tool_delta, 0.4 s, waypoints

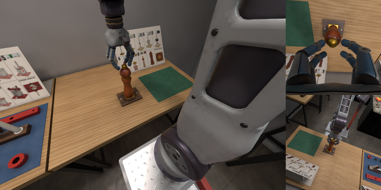R -100 249 417, 0 100 0, -83 0 -55, 40, tips 19 -28 147, 18 28 147, -18 27 147, -18 -27 147. Camera 483, 0 76 65, 100 0 0

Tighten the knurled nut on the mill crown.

R504510500500500427501t500500500i500500500m500500500r500500500
